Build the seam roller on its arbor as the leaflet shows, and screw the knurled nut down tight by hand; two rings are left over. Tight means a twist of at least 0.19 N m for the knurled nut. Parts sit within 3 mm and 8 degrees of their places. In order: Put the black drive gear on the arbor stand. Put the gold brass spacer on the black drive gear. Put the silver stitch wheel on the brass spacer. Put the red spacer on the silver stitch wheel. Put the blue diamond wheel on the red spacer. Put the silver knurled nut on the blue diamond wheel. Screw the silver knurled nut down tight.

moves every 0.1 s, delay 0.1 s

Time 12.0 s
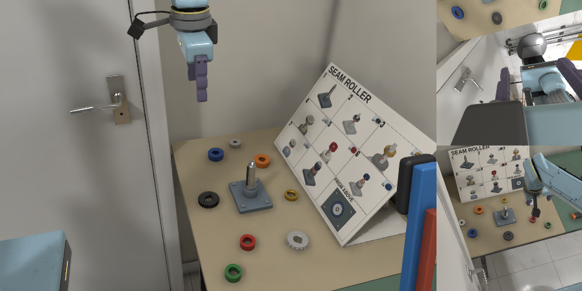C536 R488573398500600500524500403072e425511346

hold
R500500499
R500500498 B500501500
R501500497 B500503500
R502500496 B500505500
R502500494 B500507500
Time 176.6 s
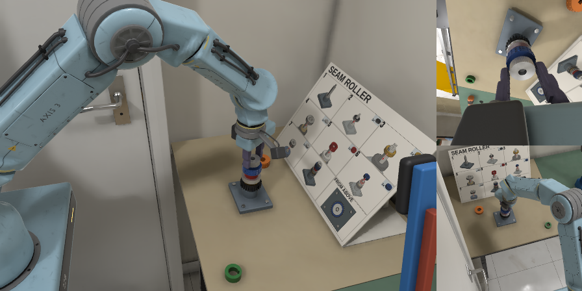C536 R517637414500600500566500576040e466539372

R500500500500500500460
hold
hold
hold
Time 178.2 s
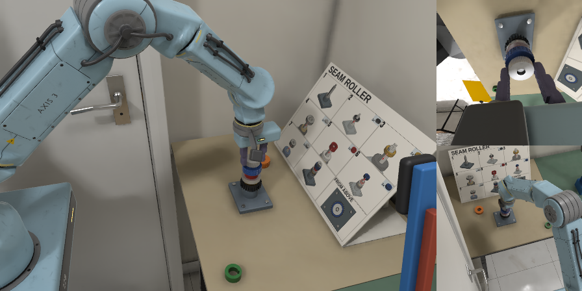C536 R516637416500600500596500527037e462537379

R499500503500519500500
R499501504500519500500
R500501504500519500500
R500500504500519500500
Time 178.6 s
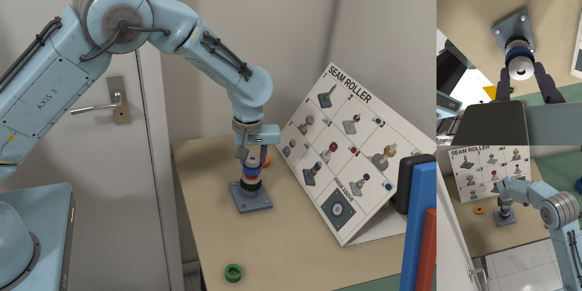C536 R516637417500600500600500497037e461537382

R501500504500519500500
R501500504500519500500
R501500504500519500500
R501499504500519500500
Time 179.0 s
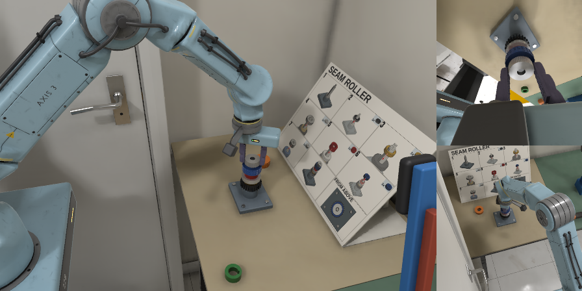C536 R516637419500600500595500468037e459537385

R501499503500519500500
R502500503500519500500
R502499503500519500500
R502499503500519500500
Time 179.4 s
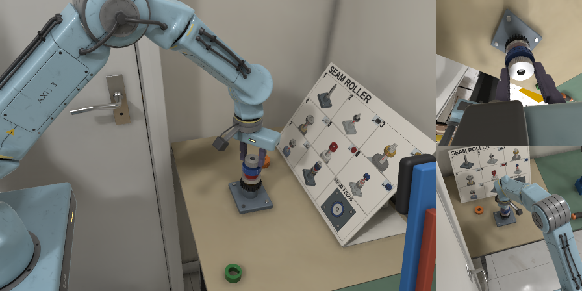C536 R516637420500600500582500442037e458538389

R502500502500519500500
R502500502500519500500
R503500502500520500500
R503500502500520500500
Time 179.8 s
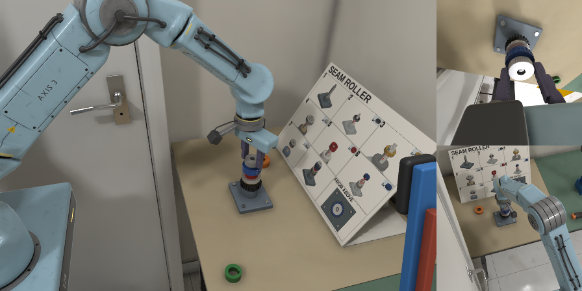C536 R517637421500600500561500421037e457539392

R503500502500519500500
R503500502500519500500
R503499502500519500500
R503499501500519500500
